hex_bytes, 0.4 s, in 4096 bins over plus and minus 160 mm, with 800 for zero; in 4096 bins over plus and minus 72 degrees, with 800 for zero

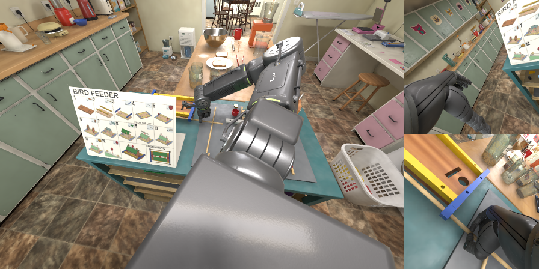R -5 537 508, -5 96 -29, 16 29 94, 0, tips 14 30 90, 16 46 91, 5 37 55, -9 35 49, -18 34 44. L -501 366 16, -18 97 18, 68 26 -68, 81, tips 13 10 103, 18 -89 104, 3 -90 105, -11 -90 102, -24 -88 86. Base. Head -60 52. Camera 558, 0 79 61, 100 0 0

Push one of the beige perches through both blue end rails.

8D38107FF7F67FB803FE9800800800800800800800800800800800800800800800800800800800800800000800800800800800800800800800800800800800800800800800800800800
